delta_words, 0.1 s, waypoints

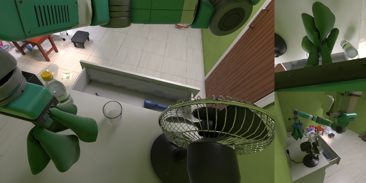R -182 294 106, -1 100 -2, -98 0 22, 8. Base. Camera 774, 7 83 56, 100 -9 0

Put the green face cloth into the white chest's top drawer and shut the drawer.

R right 26 up 36 away 6 tipaway 1 tipright 1 close 2
